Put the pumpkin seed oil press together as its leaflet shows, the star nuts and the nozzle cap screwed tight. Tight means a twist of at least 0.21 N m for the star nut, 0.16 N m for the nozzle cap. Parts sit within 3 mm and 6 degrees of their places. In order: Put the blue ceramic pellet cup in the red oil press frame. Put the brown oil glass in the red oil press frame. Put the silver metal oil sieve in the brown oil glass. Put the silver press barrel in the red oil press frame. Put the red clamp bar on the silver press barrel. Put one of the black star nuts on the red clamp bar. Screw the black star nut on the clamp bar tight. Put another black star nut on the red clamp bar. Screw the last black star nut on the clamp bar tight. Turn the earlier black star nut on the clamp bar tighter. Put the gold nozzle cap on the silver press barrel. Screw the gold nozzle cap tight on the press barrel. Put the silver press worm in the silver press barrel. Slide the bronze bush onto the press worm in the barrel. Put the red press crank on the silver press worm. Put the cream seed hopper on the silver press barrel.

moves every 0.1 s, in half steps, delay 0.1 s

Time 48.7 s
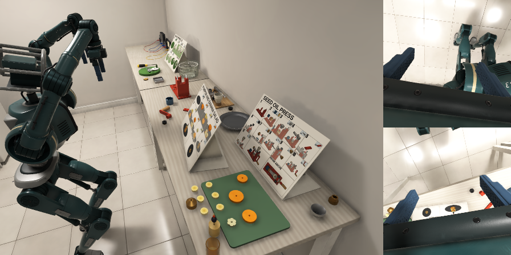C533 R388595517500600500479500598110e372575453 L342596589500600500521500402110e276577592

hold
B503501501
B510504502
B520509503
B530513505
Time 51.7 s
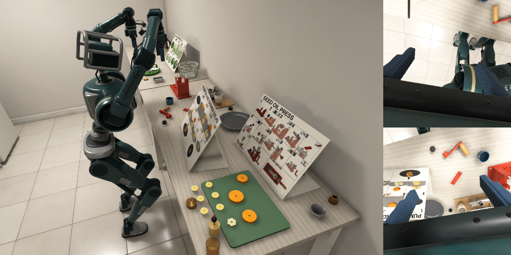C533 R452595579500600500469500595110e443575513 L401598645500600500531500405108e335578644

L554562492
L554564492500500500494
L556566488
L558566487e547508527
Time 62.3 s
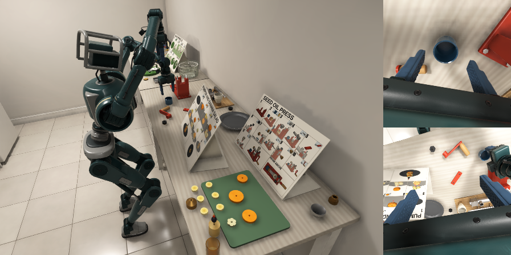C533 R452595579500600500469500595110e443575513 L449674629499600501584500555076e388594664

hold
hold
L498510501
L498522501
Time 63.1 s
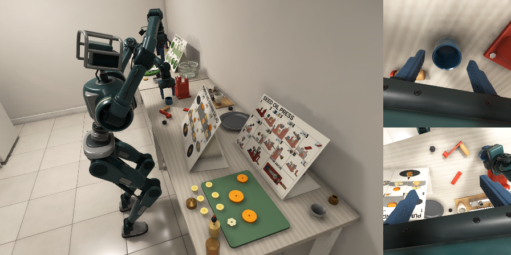C533 R452595579500600500469500595110e443575513 L449681629500600500584500555076e390596665

L500536500
L502524499
L500514500
hold
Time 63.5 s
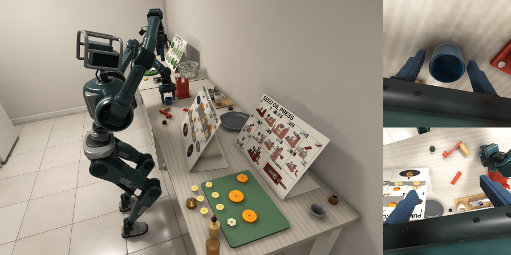C533 R452595579500600500469500595110e443575513 L449690629500600500584500555076e394599665

L500500500
hold
L500500500500500500492
L500500500
hold
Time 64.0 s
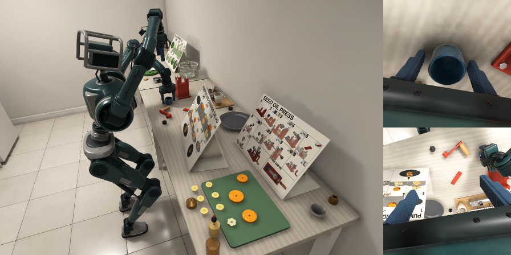C533 R452595579500600500469500595110e443575513 L449691629500600500584500555073e394599665

L500500500500500500492
hold
L500500500500500500492
hold
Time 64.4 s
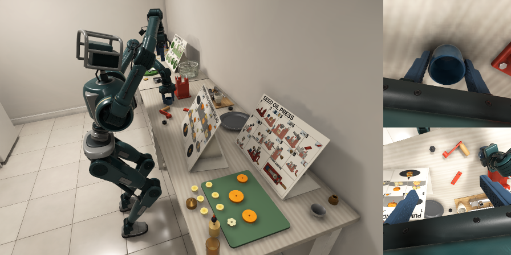C533 R452595579500600500469500595110e443575513 L449691629500600500584500555060e394599665

L500500500500500500492
hold
L500500500500500500492
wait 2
L500490500
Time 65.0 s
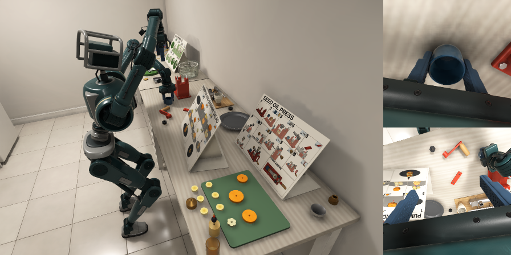C533 R452595579500600500469500595110e443575513 L449691629500600500584500555053e394599665

L500480500
L500470500
L500464500
L502468499e487496502
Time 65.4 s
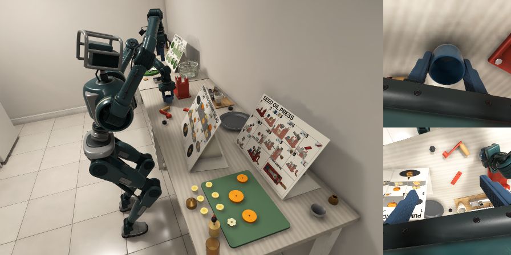C533 R452595579500600500469500595110e443575513 L449686629500600500584500555053e392597664

L502478499
hold
L500496500
hold
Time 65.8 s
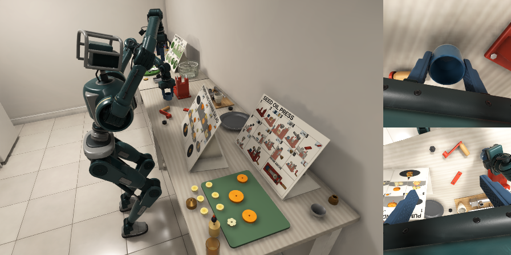C533 R452595579500600500469500595110e443575513 L449682629500600500584500555053e390597665

hold
L496484508
L493466518
L491454534
L487450550
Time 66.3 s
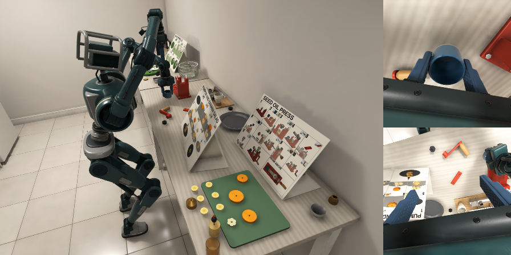C533 R452595579500600500469500595110e443575513 L448677632500600500584500555053e387596665

L485462561
L483476570
L481488579
L482498583
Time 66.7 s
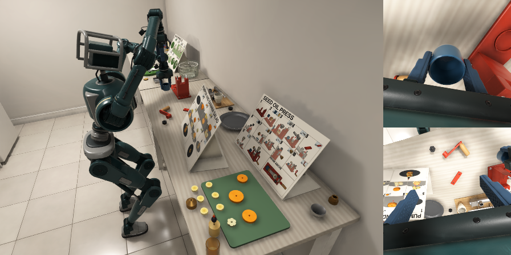C533 R452595579500600500469500595110e443575513 L445669644500600500584500555053e376598670

L479502586
L477500587e460538523
L482500583
L490502580
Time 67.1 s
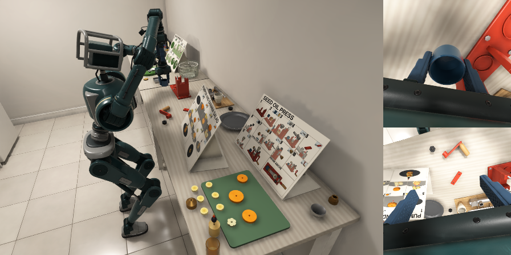C533 R452595579500600500469500595110e443575513 L440669665500600499584500555053e366606675

L505502576
L521504574
L538506571
L552508563
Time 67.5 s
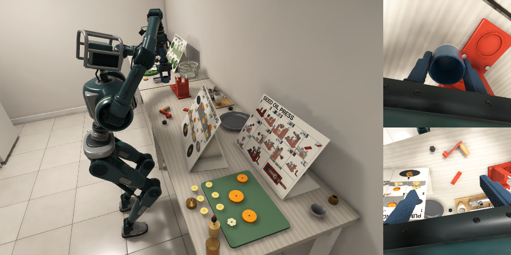C533 R452595579500600500469500595110e443575513 L442670682499600499584501555053e366608676

L559514559
L559520553
L553530545
L543540535
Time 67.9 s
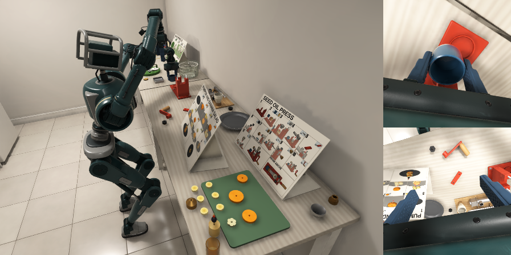C533 R452595579500600500469500595110e443575513 L453673694499600500584501555053e382607674

L528544521
L513540508
L506524501
L502508499
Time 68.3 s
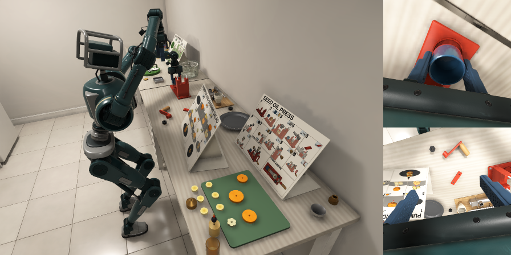C533 R452595579500600500469500595110e443575513 L459683699500600500584500555053e391612672

hold
hold
L500506500
L500512500
L500520500
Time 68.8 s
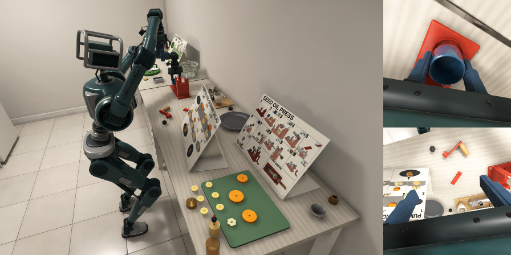C533 R452595579500600500469500595110e443575513 L460684699500600500584500555053e391612673

L501522502
L501520502
L501514502
L500512500
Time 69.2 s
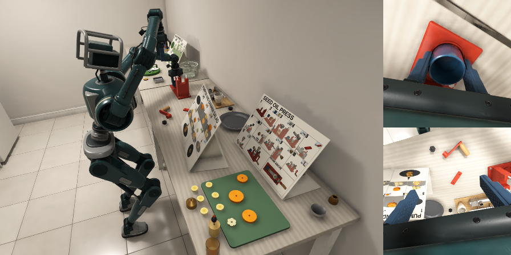C533 R452595579500600500469500595110e443575513 L460688699500600500584500555053e392614673

Le498510504
hold
hold
L501506502
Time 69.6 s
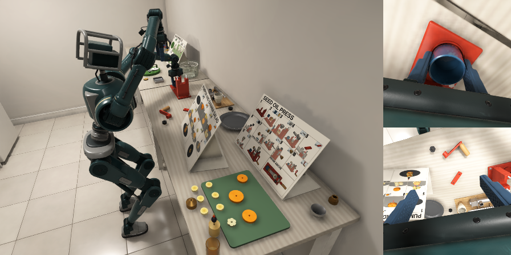C533 R452595578500600500469500595110e443575513 L460688699500600500584500555053e392615673

L501504502
L500502500
L500502500
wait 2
L500502500500500500519
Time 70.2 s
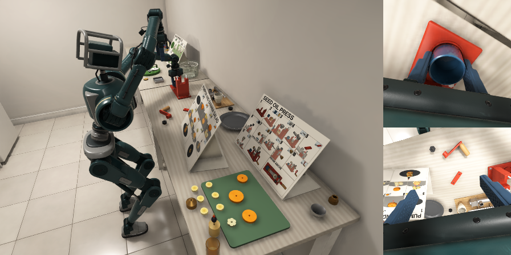C533 R452595579500600500469500595110e443575513 L460688699500600500584500555053e392615673

hold
hold
hold
hold
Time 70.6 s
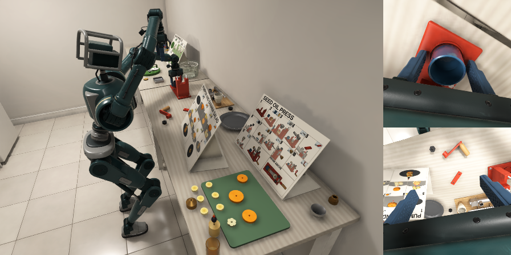C533 R452595579500600500469500595110e443575513 L460688699500600500584500555072e392615673

hold
L500484500
L500466500
L499446498
L498432497500500500504
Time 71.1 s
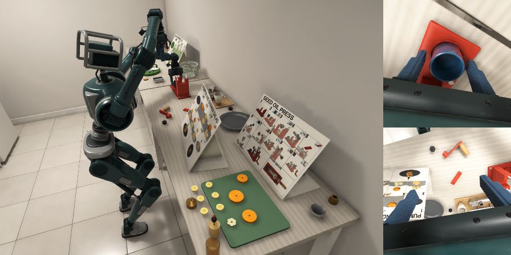C533 R452595579500600500469500595110e443575513 L460686699500600500584500555072e391613673

L498428497
L498426497
L496428498
L496430498
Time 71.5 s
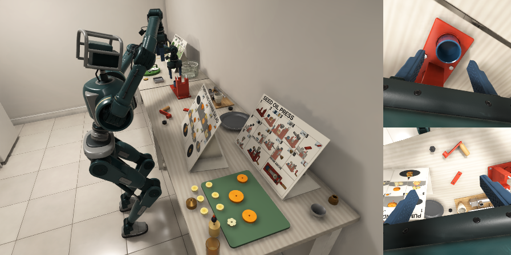C533 R452595579500600500469500595110e443575513 L459671699500600500584500555076e389607671

L496444498
L496460498
L497482500
L500494500
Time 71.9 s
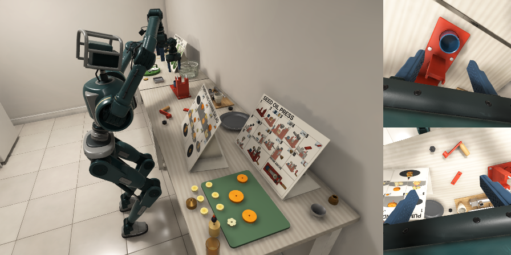C533 R452595579500600500469500595110e443575513 L458656698500600500584500555076e389603669

hold
hold
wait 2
L500498500499498498500
L500496500496494495500
